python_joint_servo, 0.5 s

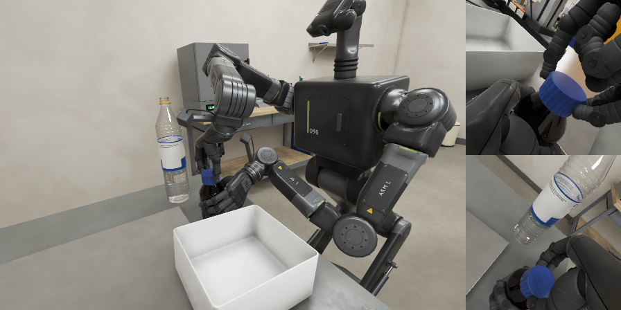R joints 121 2 -114 82 -74 107 -24, 469 -48 140, 0 0 -100, 7 -100 0, 39, tips 15 18 124, 24 72 125, 6 72 125, -10 43 56, -22 42 51. L joints 33 -1 -64 107 -44 -96 139, 487 -57 61, 83 -43 -37, -46 -89 0, 47, tips 15 -14 123, 20 -75 125, 4 -78 125, -12 -82 121, -28 -84 109. Torso joints 256. Camera 679 447 384, -46 -82 -35, -86 51 -5
right.servo_j([2.107, 0.029, -1.992, 1.429, -1.293, 1.869, -0.420])
right.gripper.move(0.039)
right.move_thumb(0.015, 0.018, 0.124)
right.move_index(0.024, 0.072, 0.125)
right.move_middle(0.006, 0.072, 0.125)
right.move_ring(-0.010, 0.043, 0.056)
right.move_little(-0.022, 0.042, 0.051)
left.servo_j([0.583, -0.016, -1.123, 1.875, -0.775, -1.683, 2.425])
left.gripper.move(0.047)
left.move_thumb(0.015, -0.014, 0.123)
left.move_index(0.020, -0.075, 0.125)
left.move_middle(0.004, -0.078, 0.125)
left.move_ring(-0.012, -0.082, 0.121)
left.move_little(-0.028, -0.084, 0.109)
torso.move(0.256)

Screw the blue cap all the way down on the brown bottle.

right.servo_j([2.054, -0.027, -2.017, 1.189, -1.069, 1.983, -0.104])
right.gripper.move(0.023)
right.move_thumb(0.019, 0.048, 0.116)
right.move_index(0.022, 0.057, 0.122)
right.move_middle(0.006, 0.057, 0.120)
left.servo_j([0.584, -0.018, -1.123, 1.879, -0.776, -1.687, 2.422])
left.gripper.move(0.032)
left.move_thumb(0.017, -0.055, 0.112)
left.move_index(0.020, -0.053, 0.120)
left.move_middle(0.004, -0.064, 0.120)
left.move_ring(-0.012, -0.075, 0.120)
left.move_little(-0.026, -0.080, 0.110)
torso.move(0.254)
